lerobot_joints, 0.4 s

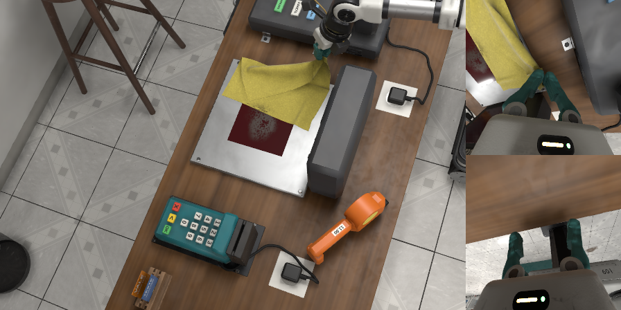R joints -41 21 -9 104 4 55 31, 400 46 53, 0 0 -100, 0 -100 0, 72. L joints 29 61 38 40 142 -69 -47, 654 358 85, 27 11 -96, -63 -73 -26, 0. Torso joints 611. Camera 437 1037 1256, 26 -29 -92, -92 -36 -14
{"right_j1.pos": -41.1, "right_j2.pos": 21.3, "right_j3.pos": -8.9, "right_j4.pos": 104.3, "right_j5.pos": 3.9, "right_j6.pos": 54.8, "right_j7.pos": 30.6, "right_grip.pos": 100, "left_j1.pos": 29.4, "left_j2.pos": 61.3, "left_j3.pos": 37.8, "left_j4.pos": 40.0, "left_j5.pos": 142.2, "left_j6.pos": -69.2, "left_j7.pos": -46.8, "left_grip.pos": 0, "t1.pos": 611.1}

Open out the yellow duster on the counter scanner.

{"right_j1.pos": -41.1, "right_j2.pos": 21.3, "right_j3.pos": -8.9, "right_j4.pos": 104.3, "right_j5.pos": 3.9, "right_j6.pos": 54.8, "right_j7.pos": 30.6, "right_grip.pos": 100, "left_j1.pos": 30.3, "left_j2.pos": 63.8, "left_j3.pos": 41.2, "left_j4.pos": 41.0, "left_j5.pos": 141.1, "left_j6.pos": -69.0, "left_j7.pos": -63.5, "left_grip.pos": 1, "t1.pos": 611.1}
